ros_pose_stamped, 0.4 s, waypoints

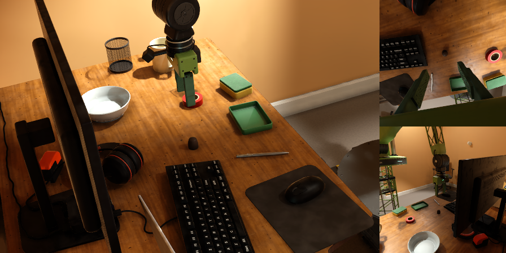R 840 90 172, -1 0 -100, -4 -100 0, 65. Base. Camera 1199 1257 930, -24 -78 -57, -93 35 -9
pose: {position: {x: 0.8398, y: 0.0900, z: 0.1721}, orientation: {x: 1.000, y: -0.020, z: -0.004, w: 0.000}}
gripper: {position: 0.0654}
base: {forward: 0.0000, left: 0.0000, turn_left: 0.000}

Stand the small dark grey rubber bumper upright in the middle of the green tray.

pose: {position: {x: 0.8323, y: 0.0823, z: 0.0552}, orientation: {x: 0.999, y: -0.048, z: -0.002, w: 0.000}}
gripper: {position: 0.0564}
base: {forward: 0.0000, left: 0.0001, turn_left: 0.000}
